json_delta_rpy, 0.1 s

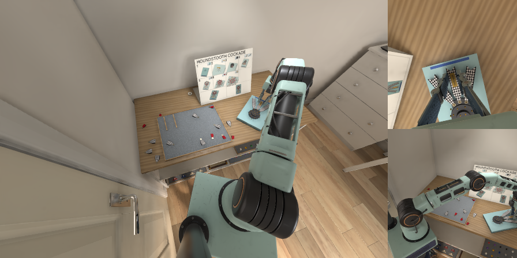R 719 -184 52, 11 -5 -99, -39 -92 0, 25. Base. Camera -13 150 730, 50 11 -86, 22 -98 0

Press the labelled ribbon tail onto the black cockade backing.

{"arm": {"position": {"x": -0.2, "y": -0.2, "z": -0.4}, "grip": 0.00}}
